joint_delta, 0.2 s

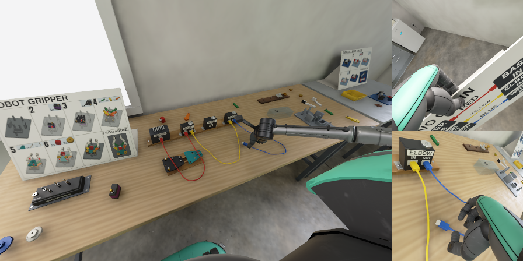R joints 62 87 -88 113 34 -64 109, 418 -463 24, 7 5 -100, 52 -85 0, 13, tips 18 28 106, 18 67 107, 7 44 74, -10 40 66, -22 39 59. L joints 97 140 -56 113 86 -100 32, 105 623 380, -7 -14 -99, -45 -88 15, 0, tips 13 -38 124, 17 -51 125, 4 -51 124, -13 -49 122, -27 -53 109. Torso joints 295. Base. Camera 112 -32 534, 66 -29 -69, -38 -93 3

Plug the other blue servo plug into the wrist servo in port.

R501500500499501500500501t500500500i500500500m500500500r500500500l500500500 L499499502500500499501500t502480492i503516493m500502499r500502499l500500500 B500500500
